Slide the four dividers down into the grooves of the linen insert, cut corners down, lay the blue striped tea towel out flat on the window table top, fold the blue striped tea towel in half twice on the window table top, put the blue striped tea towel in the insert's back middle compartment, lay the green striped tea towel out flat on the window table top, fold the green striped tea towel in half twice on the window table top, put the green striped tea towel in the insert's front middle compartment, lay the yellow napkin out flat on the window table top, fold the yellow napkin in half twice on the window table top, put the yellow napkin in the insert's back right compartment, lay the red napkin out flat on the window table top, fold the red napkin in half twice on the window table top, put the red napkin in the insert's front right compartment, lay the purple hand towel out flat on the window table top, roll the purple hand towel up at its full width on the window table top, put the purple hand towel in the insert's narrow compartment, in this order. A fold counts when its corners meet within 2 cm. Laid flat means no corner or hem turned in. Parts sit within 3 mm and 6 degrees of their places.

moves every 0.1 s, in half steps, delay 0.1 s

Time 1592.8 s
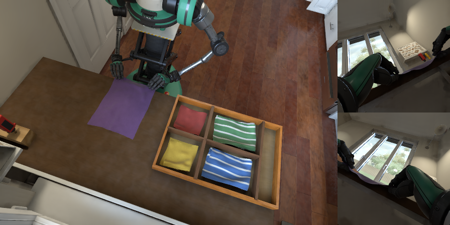C561 R453756450520522405504403478000t515536626i522550626m504550627r487547621l472556610e443728572 L497756436427522435517598514000t515462626i522450625m504452626r487453622l472450609e600719487

Rt502521492i498488495m501492496 Lt501487496i498506498m500504498
Rt503526489i498486494m501491495 Lt502479492i498511496m501506496
Lt503474489i498514494m501508496
hold
Rt504525490
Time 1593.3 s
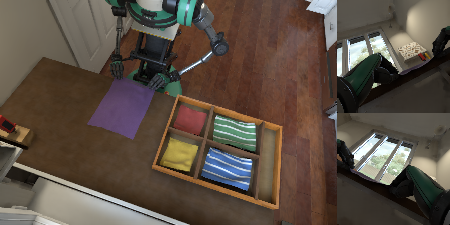C561 R453756450520522405504403478000t514537625i517549625m503550626r487547621l472549609e443728572 L497756436427522435517598514000t514460625i519450626m504452626r487453622l472451609e600719487

B498500500
B488500500
B475500500
B469500500
Rm502491496 L504496507498498499500 B475500500
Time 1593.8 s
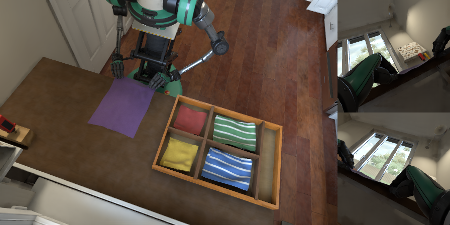C561 R455756455520523405504403478000t514538625i517549625m503550626r487547621l472549609e446728580 L499756442427522435517597515000t513460625i517449625m503452626r487453622l472451609e603719495

B488500500
L496504491
hold
R501500498
hold
